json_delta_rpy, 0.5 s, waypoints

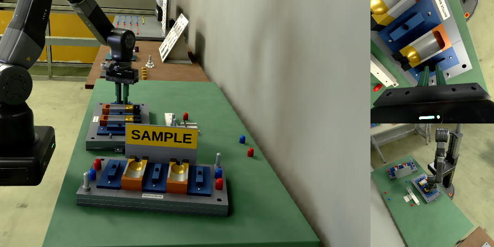R 388 274 928, 0 0 -100, -91 42 0, 16. Base. Camera 423 -1146 1412, 13 92 -37, 99 -12 6

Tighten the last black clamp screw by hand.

{"arm": {"position": {"x": -0.5, "y": 0.6, "z": 2.4}, "rotation": {"roll": 0.0, "pitch": 0.0, "yaw": 65.3}}, "base": {"forward": -0.2, "left": 0.0, "turn_left": 0.0}}
